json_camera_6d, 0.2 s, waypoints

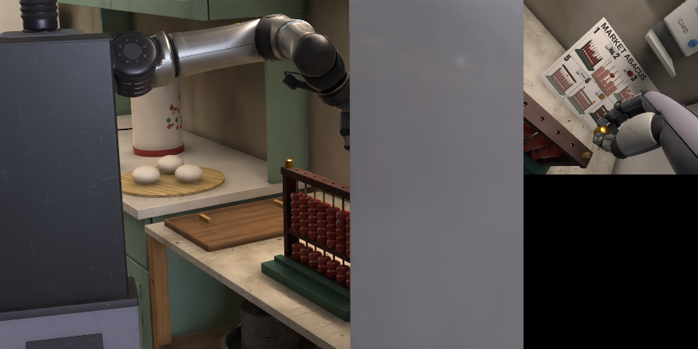R 169 -38 1500, 3 97 25, 89 -14 44, 7, tips 13 28 104, 20 46 105, 5 48 105, -8 37 46. Base. Camera 628, -3 -97 -25
{"arm": {"position": [0.169, -0.038, 1.500], "rotation": [-0.462, -0.211, 0.862, 0.886, -0.139, 0.441], "gripper": 0.007, "thumb": [0.013, 0.028, 0.104], "index": [0.020, 0.046, 0.105], "middle": [0.005, 0.048, 0.105], "ring": [-0.008, 0.037, 0.046]}, "base": [0.000, 0.000, 0.000]}

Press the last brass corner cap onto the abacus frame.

{"arm": {"position": [0.172, -0.014, 1.480], "rotation": [-0.463, -0.209, 0.862, 0.886, -0.140, 0.442], "gripper": 0.000, "thumb": [0.015, 0.040, 0.100], "index": [0.019, 0.040, 0.102], "middle": [0.005, 0.042, 0.103], "ring": [-0.008, 0.036, 0.047]}, "base": [0.000, 0.000, 0.000]}
